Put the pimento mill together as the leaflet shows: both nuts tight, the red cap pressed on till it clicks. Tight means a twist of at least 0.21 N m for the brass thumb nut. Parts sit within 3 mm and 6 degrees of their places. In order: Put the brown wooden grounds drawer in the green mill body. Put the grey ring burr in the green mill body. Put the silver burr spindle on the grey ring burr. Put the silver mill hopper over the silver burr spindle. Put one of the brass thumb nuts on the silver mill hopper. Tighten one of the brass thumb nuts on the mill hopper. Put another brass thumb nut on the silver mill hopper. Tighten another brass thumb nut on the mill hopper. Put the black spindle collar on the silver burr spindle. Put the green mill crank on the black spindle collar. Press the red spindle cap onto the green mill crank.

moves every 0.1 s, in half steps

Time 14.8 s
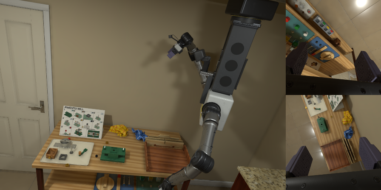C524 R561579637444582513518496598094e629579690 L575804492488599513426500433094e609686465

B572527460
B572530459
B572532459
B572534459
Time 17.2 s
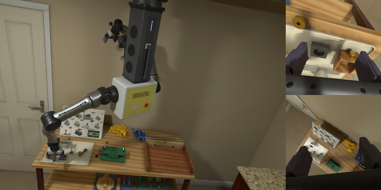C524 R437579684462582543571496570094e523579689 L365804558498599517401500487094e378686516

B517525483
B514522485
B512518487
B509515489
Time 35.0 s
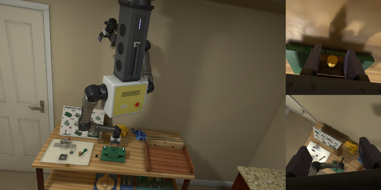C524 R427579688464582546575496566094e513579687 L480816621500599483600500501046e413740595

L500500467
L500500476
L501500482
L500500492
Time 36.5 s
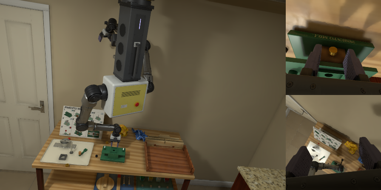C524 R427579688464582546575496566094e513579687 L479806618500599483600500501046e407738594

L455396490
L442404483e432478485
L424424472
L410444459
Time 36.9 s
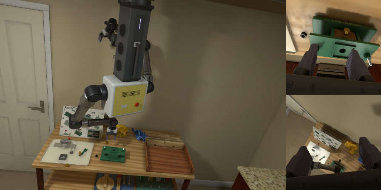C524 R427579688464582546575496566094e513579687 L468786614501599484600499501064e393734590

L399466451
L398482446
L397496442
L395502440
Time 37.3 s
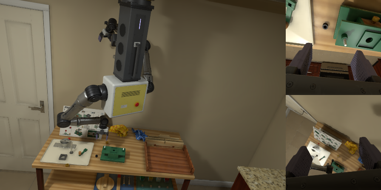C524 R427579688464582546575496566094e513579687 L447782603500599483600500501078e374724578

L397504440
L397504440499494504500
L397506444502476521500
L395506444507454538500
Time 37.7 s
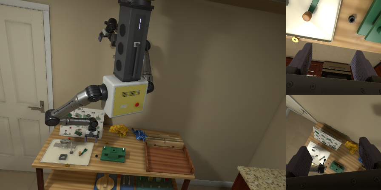C524 R427579688464582546575496566094e513579687 L426782591496599484600505508078e360711561

L397506444515438550500
L394504446524428557500
L396506448531426561500
L395510452538428560500
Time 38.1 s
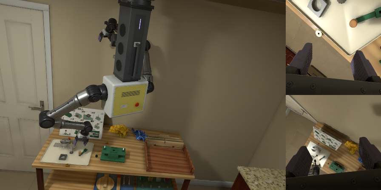C524 R427579688464582546575496566094e513579687 L405783579466593488576535555078e359705545

L396522458544432557500
L400536471549434556500
L413556488555438555500
L428572507559444554500
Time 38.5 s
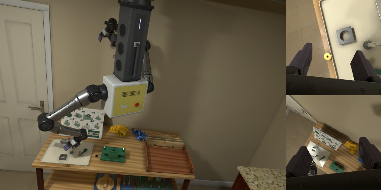C524 R427579688464582546575496566094e513579687 L384790573435576493526531591078e362706537

L451578521556454547500
L468574529548466537500
L485558528530480522500
L494542521514490511500
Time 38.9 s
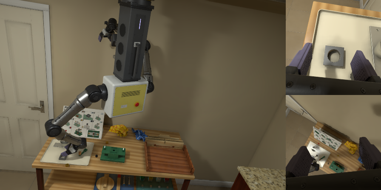C524 R427579688464582546575496566094e513579687 L376805577418557496497502600078e372719541

L498522512
L501508504502500500500
hold
hold
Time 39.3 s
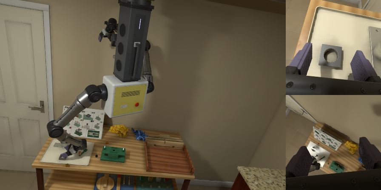C524 R427579688464582546575496566094e513579687 L376808578417556496495500600078e374721542

hold
hold
L484514499
L470530498
L469538500
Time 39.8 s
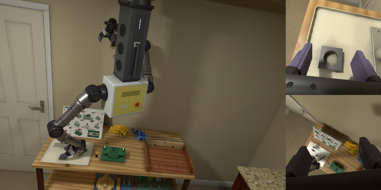C524 R427579688464582546575496566094e513579687 L372811578417556496496500600078e374721543

L482538501
L492532500
L498526500
hold
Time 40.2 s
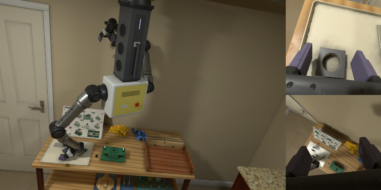C524 R427579688464582546575496566094e513579687 L370817578417556496495500600078e377724545

L500506498
hold
L500500500500500500460
L502500500500500498460
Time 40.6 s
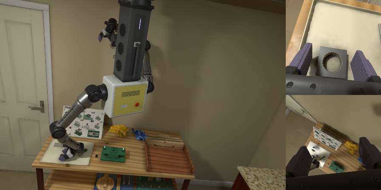C524 R427579688464582546575496566094e513579687 L370818578417556496496500600078e378725545

L500500500500500500460
hold
L500500500500500500460
L500500500500500500460
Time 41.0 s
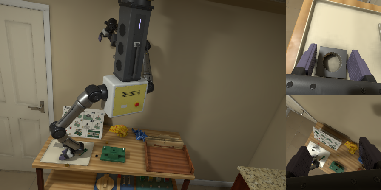C524 R427579688464582546575496566094e513579687 L370818578417556496496500600057e378725545

L500500500500500500460
L500500500500500500490
L500490500498500500490
L500472500500500500490
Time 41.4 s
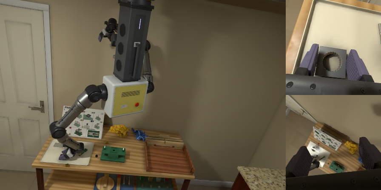C524 R427579688464582546575496566094e513579687 L370818578418557496496500600056e377724545

L498448500500500500500
L498424500e461458480
L498416502e459454480
L498420502e465456481
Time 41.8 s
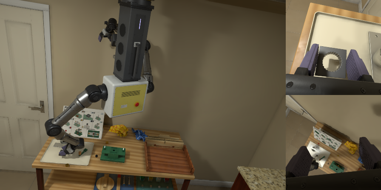C524 R427578688464582546575496566094e513579687 L370804578418557496496500600056e370717541

L498436498
L500454500
L498472502
L500488502
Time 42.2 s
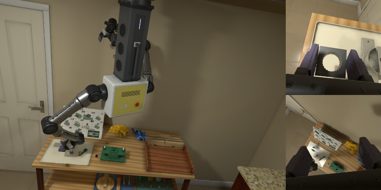C524 R427579688464582546575496566094e513579687 L370794578418557496496500600056e366711538

hold
hold
B499499500
B495492500
B489480500
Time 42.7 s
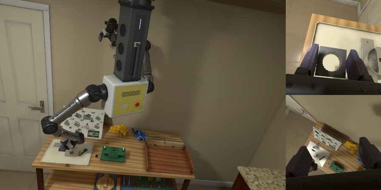C524 R428579688464582546575496566094e514579687 L371793578418556496496500600056e367711538

B484472500
B483473500
B489483500
hold
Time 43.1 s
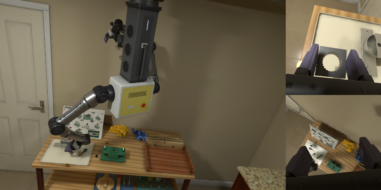C524 R440579688465582546575496566094e526579687 L384794578418557496496500600056e379711539

hold
hold
hold
hold
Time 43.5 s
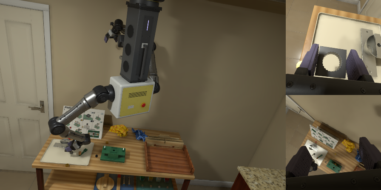C524 R440579688464582546575496566094e526579687 L383794579418557496496500600056e379711539

L528492505500504500500
L559486513500512500500
L589482523500528500500
L602480529500544500500
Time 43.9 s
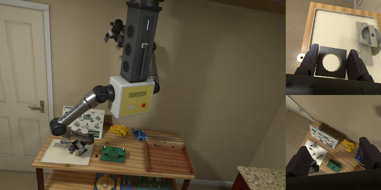C524 R440579688464582546575496566094e526579687 L393791581418557504505500600056e381714539

L609478528500554500500
L611478529500558500500
L609476528500558500500e516524523
L610476531500560500500
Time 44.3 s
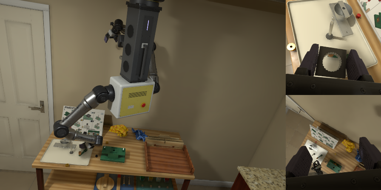C524 R440579688464582546575496566094e526579687 L415787588426557536544501590056e385719542

L610478531502560500500
L613480529502560500500e524524513
L615482528500560500500e527524507
L615486528500560500500
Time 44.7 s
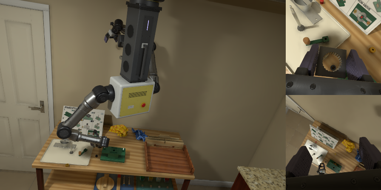C524 R440579688464582546575496566094e526579687 L439782594447556563577500564056e390724546

L617492526500560500500
L617500528500560498500
L615512526500560498500e527528552
L612524523500558500500e530528558
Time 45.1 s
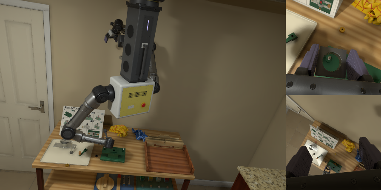C524 R440579688464582546575496566094e526579687 L463782600478556580596500526056e396730554

L600536521500546500500e539530552
L581544515498532500500e544528539
L549544509498516500500e534520525
L522538504498506500500
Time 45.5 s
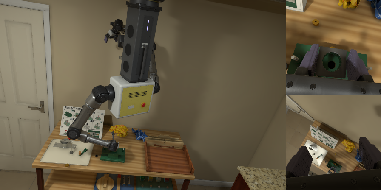C524 R440579688465582546575496566094e526579687 L479790603498556583600500502056e404736562

L506522501
L500508500
hold
hold
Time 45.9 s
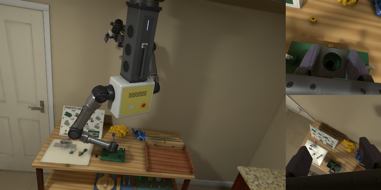C524 R440579688464582546575496566094e526579687 L480793604499557582600500502056e405736563

L500506498
L500512498
L500514498502502500500
L500510500
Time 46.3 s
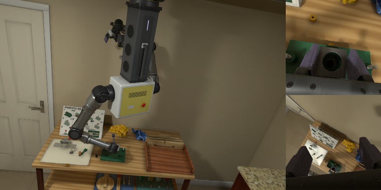C524 R440579688464582546575496566094e526579687 L480796603499556583600500501056e406737563

L500506498
hold
L500504500
L500510500
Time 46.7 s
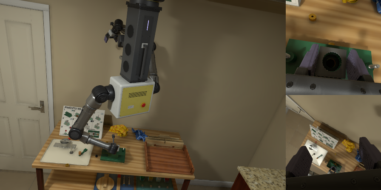C524 R440579688464582546575496566094e526579687 L480797603499556583600500501056e406737563

L500514500
L500512500
L498508500
hold
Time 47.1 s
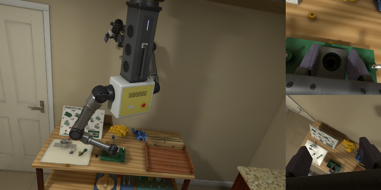C524 R440579688464582546575496566094e526579687 L480799603499556583600500501056e407737563

hold
L500500500500500500515
L500500500500500500511
hold
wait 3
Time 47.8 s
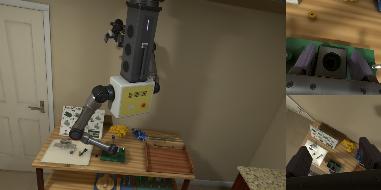C524 R440579688464582546575496566094e526579687 L480799603499556583600500501067e407737563

L498496500
L496476499
L488454498500498500477
L460440497500494500500e455476490
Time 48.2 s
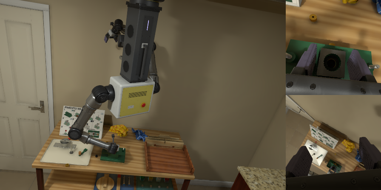C524 R440579688464582546575496566094e526579687 L479795603499556583600500501058e405736562

L429438497500488500500e436464484
L403448496500482500500e428454474
L391462494500478500500e429448466
L385478493500476500500e433444465
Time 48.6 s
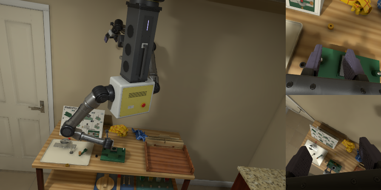C524 R440579688464582546575496566094e526579687 L462784602490557582599500512044e391727557

L381490492500474500500e439444466
L383500492500474500500e447446470
L383506492500476500500e453446471
L383510492500476500500e458448474
